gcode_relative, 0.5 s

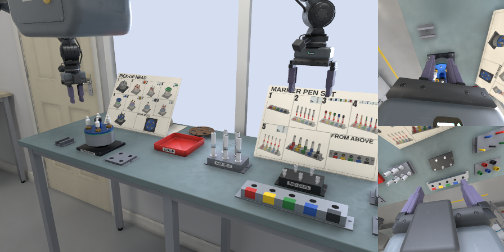R 434 -483 316, 0 0 -100, 0 -100 0, 94. L 242 456 201, 0 0 -100, 98 -18 0, 30. Base. Camera -445 -729 496, 74 59 -32, 62 -79 -2

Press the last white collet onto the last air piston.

T2 G91 G1 X-0.9 Y1.6 Z-0.3
